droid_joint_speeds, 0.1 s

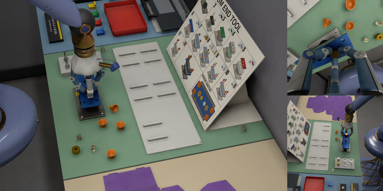R joints 3 10 5 128 -1 42 158, 396 11 95, 0 0 -100, -90 -43 0, 18, tips 0 -17 146, 14 8 146, -16 8 146. Torso joints 539. Base. Camera 231 -1067 1092, 22 69 -69, 95 -30 0

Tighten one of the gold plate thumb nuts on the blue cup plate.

[0.05, 0.00, 0.05, 0.00, 0.00, 0.00, -0.40, 0.98, 0.000, -0.029, 0.013, 0.031, 0.020, 0.021, -0.033, 0.017, 0.015, 0.000, 0.000, 0.000, 0.00]
